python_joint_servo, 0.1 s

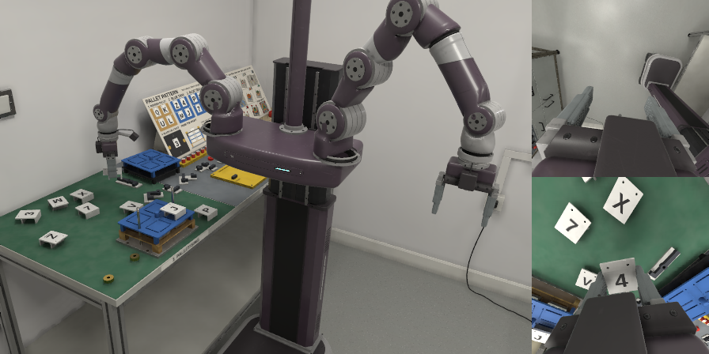R joints 83 41 43 64 0 31 -39, 117 -622 115, 0 0 -100, -69 -73 0, 52. L joints 72 23 1 116 0 40 -72, 173 528 324, 0 0 -100, 0 -100 0, 94. Torso joints 849. Base. Camera 1167 547 817, -80 -42 -43, -48 88 4
right.servo_j([1.440, 0.719, 0.755, 1.123, -0.001, 0.541, -0.680])
right.gripper.move(0.052)
left.servo_j([1.249, 0.394, 0.014, 2.029, -0.001, 0.705, -1.248])
left.gripper.move(0.094)
torso.move(0.849)
base.move(0.000, 0.000, 0.000)

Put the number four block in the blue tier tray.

right.servo_j([1.414, 0.621, 0.819, 1.229, 0.004, 0.479, -0.492])
right.gripper.move(0.042)
left.servo_j([1.249, 0.395, 0.014, 2.028, 0.000, 0.707, -1.250])
